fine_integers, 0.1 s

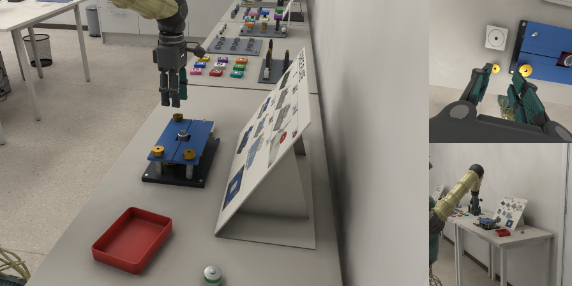R 719 225 933, 0 0 -100, -30 -96 0, 42. Base. Camera 822 -769 1358, 1 87 -50, 100 0 1
71860,22451,93341,-31034,4699,-8,4231,0,0,0

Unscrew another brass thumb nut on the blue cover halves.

72273,20438,93701,-29384,11043,-12,4231,-13,1,2
